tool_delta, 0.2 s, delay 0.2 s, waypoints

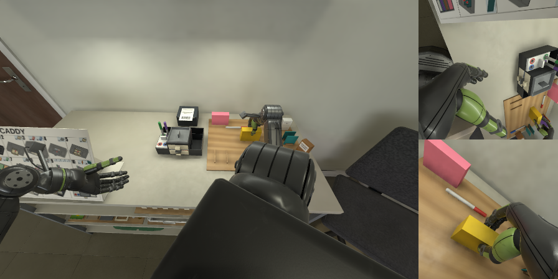R 226 546 570, -1 100 1, 3 -1 100, 26, tips 15 27 124, 23 68 125, 6 68 125, -10 43 56, -22 42 51. L -300 438 275, 83 20 52, 28 -96 -8, 96, tips 15 12 123, 21 -106 124, 4 -106 125, -13 -107 122, -28 -104 102. Base. Head -58 47. Camera 621, 0 73 68, 100 0 0

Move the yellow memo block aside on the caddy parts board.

R500499501501499500505t500496500i500503500m500503500r500500500l501500500 L500499500t500500500i500500500m500500500 B500500500 E502500
